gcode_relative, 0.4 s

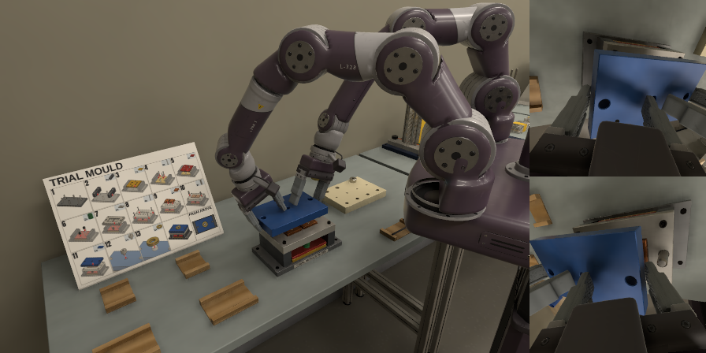R 410 82 152, 15 38 -91, -34 -85 -41, 73. L 453 194 151, -15 -38 -91, -34 -85 41, 73. Base. Camera -14 807 644, 55 -71 -44, -80 -59 -5

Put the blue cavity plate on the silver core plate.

T1 G91 G1 X0.4 Y0.0 Z-0.2 A0.0 B0.0 C0.0 S71.5
T2 G91 G1 X0.4 Y0.0 Z-0.2 A0.0 B0.0 C0.0 S71.6
M100 (base) -2.2 -8.0 0.0
